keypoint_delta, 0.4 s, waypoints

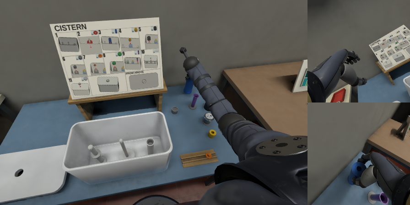R 229 540 664, -16 93 34, 91 0 42, 43, tips 15 17 124, 24 74 125, 6 76 125, -10 40 62, -21 39 56. L -458 167 154, 12 81 58, 8 57 -82, 65, tips 15 -7 124, 21 -87 125, 4 -86 125, -12 -87 122, -27 -88 110. Base. Head -26 49. Camera 669, 0 76 65, 100 0 0

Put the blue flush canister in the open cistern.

R490431480513503491482503485t501523495i499486498m500487497r500500496l500500498 L500500500501503496500497503t500500500i500500500m500500501r500500500l500499500 E501500
